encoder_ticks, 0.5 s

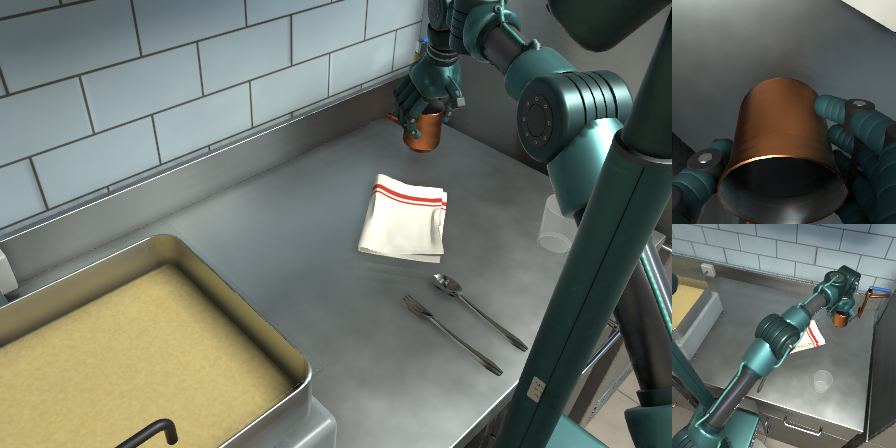R joints -63 51 43 0 74 -93, 383 703 107, 10 18 -98, -91 42 -1, 65, tips 0 -45 144, 35 29 146, 12 39 147, -12 39 147, -35 28 146. Camera -486 67 697, 54 55 -64, 73 -68 4
1334,2633,2539,2051,2885,995,65,0,-45,144,35,29,146,12,39,147,-12,39,147,-35,28,146

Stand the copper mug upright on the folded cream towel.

1281,2443,2899,2071,2715,1030,50,0,-31,143,35,28,146,12,27,146,-12,29,146,-35,27,146
